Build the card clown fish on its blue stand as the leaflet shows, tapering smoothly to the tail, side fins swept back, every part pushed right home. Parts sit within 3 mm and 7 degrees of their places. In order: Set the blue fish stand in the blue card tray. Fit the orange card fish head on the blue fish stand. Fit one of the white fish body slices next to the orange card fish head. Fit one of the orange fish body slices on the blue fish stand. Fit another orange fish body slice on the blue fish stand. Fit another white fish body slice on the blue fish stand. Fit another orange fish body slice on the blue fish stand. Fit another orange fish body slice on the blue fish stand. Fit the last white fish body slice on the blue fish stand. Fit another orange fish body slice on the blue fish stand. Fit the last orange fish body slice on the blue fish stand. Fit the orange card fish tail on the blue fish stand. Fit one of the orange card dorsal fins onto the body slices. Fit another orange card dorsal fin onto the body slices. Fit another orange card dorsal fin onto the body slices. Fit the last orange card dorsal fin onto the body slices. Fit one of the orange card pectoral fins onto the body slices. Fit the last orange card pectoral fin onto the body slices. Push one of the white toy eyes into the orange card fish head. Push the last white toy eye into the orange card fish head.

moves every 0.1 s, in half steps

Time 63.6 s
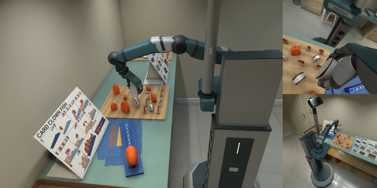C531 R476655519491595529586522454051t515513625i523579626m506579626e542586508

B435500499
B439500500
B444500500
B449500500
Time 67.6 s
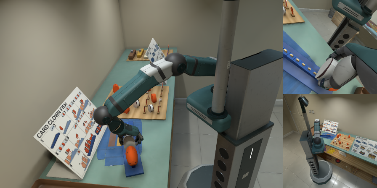C531 R472672425483597515597514520051t515513625i523579626m506579626e528587447

R504550493
R504526497
R503508499
hold
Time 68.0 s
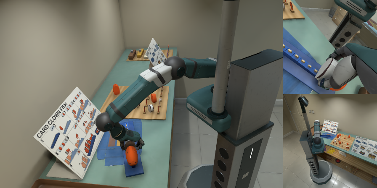C531 R472677424483597515597514520051t515513625i523579626m506579626e527590446

hold
R500500500500500500500
R502502496
R504506493
R504508493501500503500
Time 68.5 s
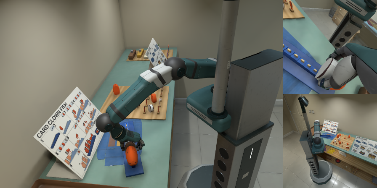C531 R473678423482597515597514520051t515513625i523579626m506579626e527590446

R503508495
R501508498
R500510500
R500512500t501514498i499494499m501491498
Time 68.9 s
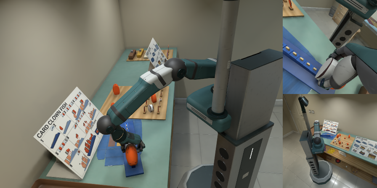C531 R473680423482597515597515520051t515513625i523579626m506579626e527591445

R502510501
R502510501
R500510500
R500508500
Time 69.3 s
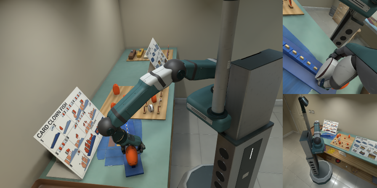C531 R473682423481597515597515520051t515512624i523578625m507579626e527593445

hold
R502502501
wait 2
Rt500508499i500497499m500496499
R500502500t500501500i500499500m500499500
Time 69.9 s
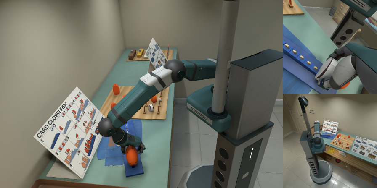C531 R473683423481597515597515520051t515512624i523578625m507578626e527593445

Rt500498500i500502500m500502500
Rt500497500i500504500m500504500
Rt500492500i500510500m500511500
Rt500491500i500511500m500511500
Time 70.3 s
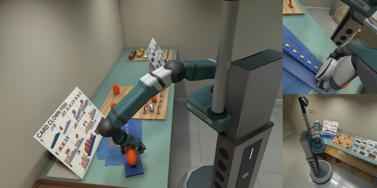C531 R473683423482597515597515520061t515508624i523583625m507584626e527593445

Rt500495500i500507500m499507500
Rt500499500
Rt500501500
R500500500
R500490500
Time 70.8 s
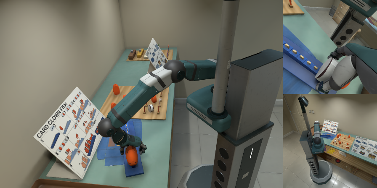C531 R473683422481597515597515520072t515503624i523590625m506591626e527593445

R500468500
R501442503501504503500
R499418511504512506500
R496422525507526513500
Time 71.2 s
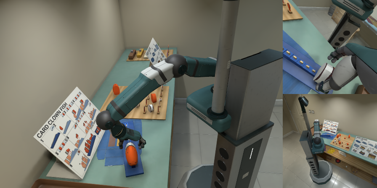C531 R473672423480596517597517516072t515503624i523590625m506591626e529586446

R494456542511542519500
R493488555511554523500
R491500558511558526500
R491500558510560525500
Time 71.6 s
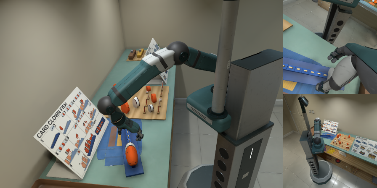C531 R471666435473590533592534482072t515503624i523590625m506591626e532575453

R490502555509560522500
R490502555509560522500
R488502554507560522500
R490502555505560521500
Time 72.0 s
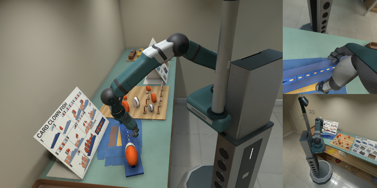C531 R469666448478584550569550447072t515503624i523590625m506591626e533570461

R488502554506562519500
R488502554504562518500
R487502556502562519500
R489502557502562519500
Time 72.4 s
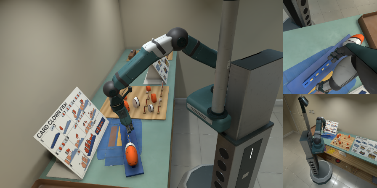C531 R467667460493580560530559425072t515503624i523590625m506591626e534566468

R489500557500562518500
R488502554500562518500
R487502556498562517500
R489502557498562517500
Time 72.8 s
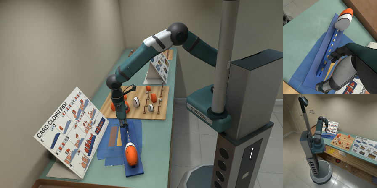C531 R465667472511580559485560422072t515503624i523590625m506591626e535563475

R489502557496562516500
R489500557496562516500
R490502560495562515500
R490504560494562517500
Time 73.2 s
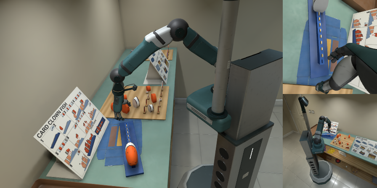C531 R463668485528584547444554437072t515503624i523590625m506591626e536560482

R489502562493562519500
R489500562491560518500
R491500563491560518500
R491500563489560517500
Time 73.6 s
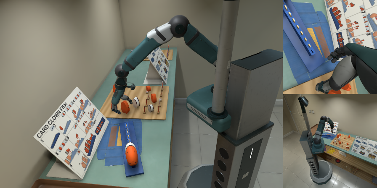C531 R461669497534590527415541468072t515503624i523590625m506591626e539558489

R490500564488560519500
R492500563488560519500
R494502564486560520500
R495502563486560520500
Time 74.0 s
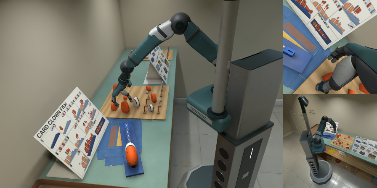C531 R459669509528596503404527507072t515503624i523590625m506591626e541557495

R497502563485560521500
R498502562485556521500
R499504555486550520500
R497510546488540519500
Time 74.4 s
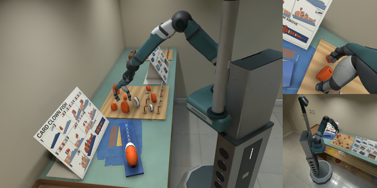C531 R457670521510598484412516545072t515503624i523590625m506591626e543556501

R500518536491530513500
R502516523494520508500
R503510513
hold
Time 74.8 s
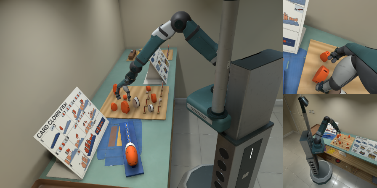C531 R457673526500598478419513557072t515503624i523590625m506591626e543557503

hold
hold
Rt500490500i500511500m500510499
Rt500485499i500513500m500516500
hold
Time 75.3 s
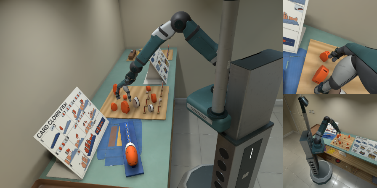C531 R457673526500598478419513557091t515494624i523600625m506600626e543557503

Ri500505499
Ri500503499
Rt500499500
hold
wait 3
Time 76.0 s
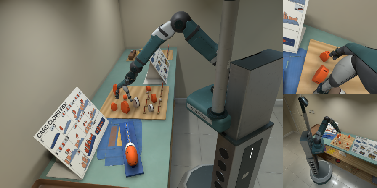C531 R457673526500598478419513557096t515488623i524606624m506606626e543557503

R498518504t500512501i500486501m500489499
R496538507t500514501i500484501m500488499
R498556508t500512501i500487500m500489500
R501562503t500508501m500494500
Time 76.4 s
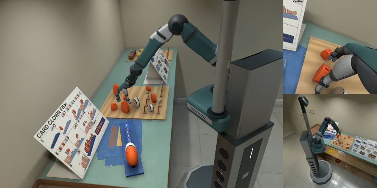C531 R457680527500598478419513557077t515500626i523590625m506595625e539561505

R502554501m500495500
R500540500m500499500
R500520500t500501500i500496500m500494500
R500506500t500501499i501500500m500498500
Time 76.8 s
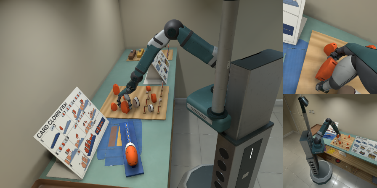C531 R456689527500598478419513557070t515504625i523588625m506590625e535566506

Rt500505500i500497500m500497500
Rt500500499i500502500m500501500
Rt500504500i500494500m500495500
Rt500504500
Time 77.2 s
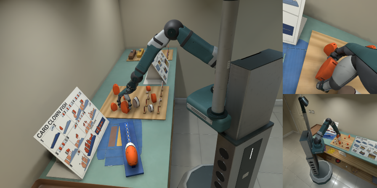C531 R457689527500598478419513557062t515507624i524584625m506586625e535567506

Rt500505500m500495500
Rt500504500i500495500m500495500
Rt500504500i500495500m500495500
Rt500504500i500495500m500495500
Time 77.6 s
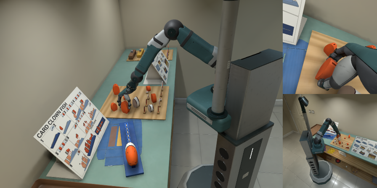C531 R457689527500598478419513557052t515512624i524578625m506580625e535567506

Rt500504500i500499500m500495500
Rt500499500i500501500m500495500
Rt500503500i500498500m500499500
Rt500509499i499496500m500498499
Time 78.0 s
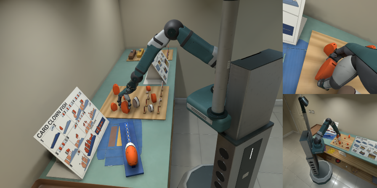C531 R457689527500598478419513557050t515512625i524577625m506577626e535567506

Rt501515498i499493499m500496498
Rm500495498
R501496498500498500500t501514499i500492499m500493499
R504478493
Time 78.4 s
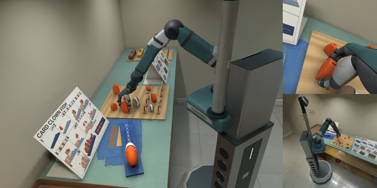C531 R457688527500598479419513557048t515514624i524577625m506577625e535566506

R508460479500496500500
R524456445500490500500
R540462413500484500500
R549470395502480501500
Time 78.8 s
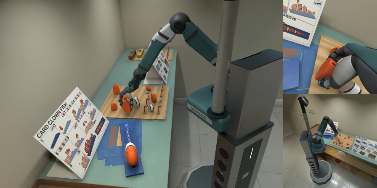C531 R463680513501598479414512550048t515514625i524577625m506577625e541558500

R551478387501476498500
R546482382501474498500
R540480377501472498500
R531480372501472498500
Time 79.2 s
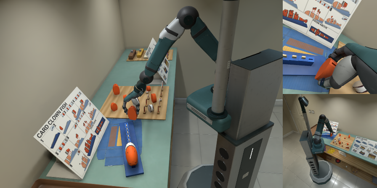C531 R472675489506598482406512532048t515514625i524577625m506577625e548550490

R522480368501470498500
R512480365500468500500
R504480365500468500500
R493478364500470500500
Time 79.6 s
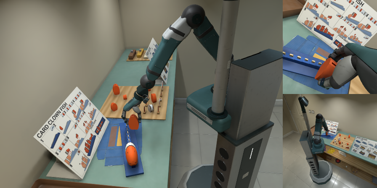C531 R474671462510598484401512510048t515514625i524577625m506577625e552548479

R487478368501472498500
R482480376501474498500
R482484390500478500500
R485488414499484502500
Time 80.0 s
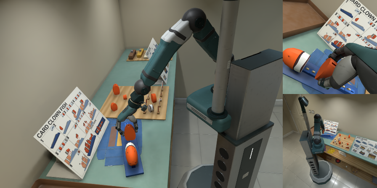C531 R470667439513598487401512492048t515514625i524577625m506577625e551549470

R490490436499488502500
R494492463
hold
R502500496
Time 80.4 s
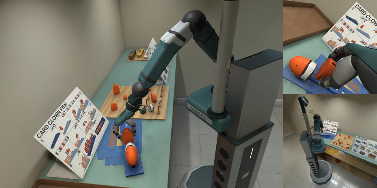C531 R469666432513598488401512488048t515514625i524577625m506577625e550551467

hold
R501500498
hold
R503512499
R507534499
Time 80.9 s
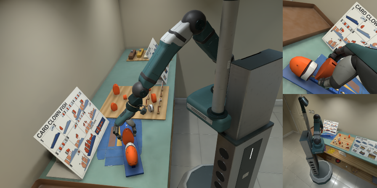C531 R469667432513598487401512488048t515514625i524577625m506577625e550551467

R507546499499500497500
R504548497
R502536496
R501518498
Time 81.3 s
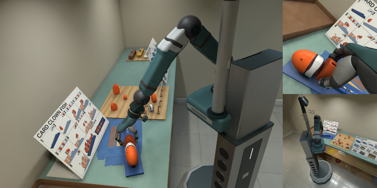C531 R470677431514598487402513488048t515514625i524577625m506577625e545555465

hold
hold
hold
R500502496
R502504492497500501500
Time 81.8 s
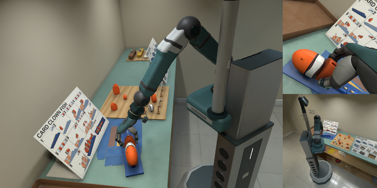C531 R470677431514598487402513488048t515514625i524577625m506577625e545556465

R502506492
R500510496
R499510497
R499510497
